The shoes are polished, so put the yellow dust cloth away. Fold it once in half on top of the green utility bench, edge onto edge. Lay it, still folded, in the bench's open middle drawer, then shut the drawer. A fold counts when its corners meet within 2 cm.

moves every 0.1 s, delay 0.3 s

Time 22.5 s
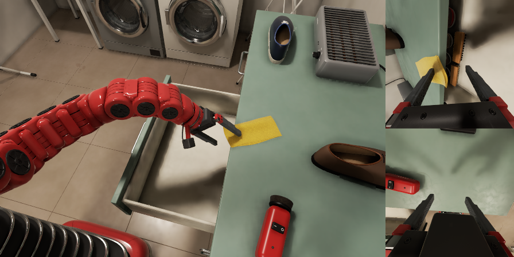C558 R530624224500600500475500403080e481549220 L523657337570572498428570502080e426614330

L506480499500493488500
L506482498500494489500
L503488498500496492500
hold
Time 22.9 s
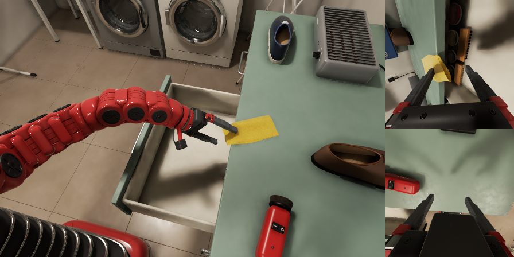C558 R530624224500600500475500403080e481549220 L522656339580560499440580500080e419619328

R498499500
hold
L499498499500500500488
L502495497501497498500
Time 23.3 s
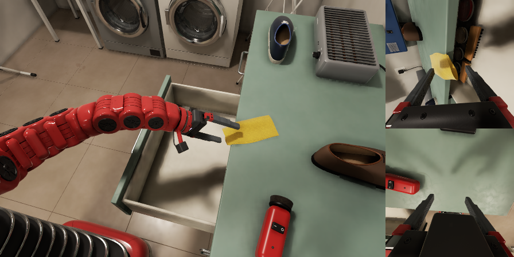C558 R530624224500600500475500403080e481549220 L524652339585552504448586497080e416620326

L505491494501492495462
L504491492501489495500
L500494494500489497466
L496496496500490498500
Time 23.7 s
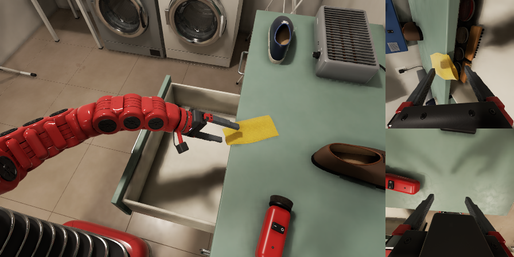C558 R530624224500600500475500403080e481549220 L524652339586551505449586497069e416621325

L495496498500491499472e502514484
L494496500500493499500
L495496500
L495498500
